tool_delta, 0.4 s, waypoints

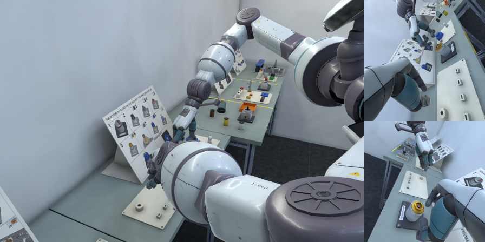R 22 584 963, 1 100 -10, -67 -7 -74, 20, tips 24 30 133, 25 87 135, 8 54 93. L -92 568 714, -45 88 15, 3 18 -98, 4, tips 22 -40 153, 24 -76 155, 8 -54 93. Camera 684, 1 44 90, 100 -2 0

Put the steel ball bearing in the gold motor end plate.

R461439515492503556499t500499500i500500500m500500500 L500499500500500500501t500500500i500501500m500500500
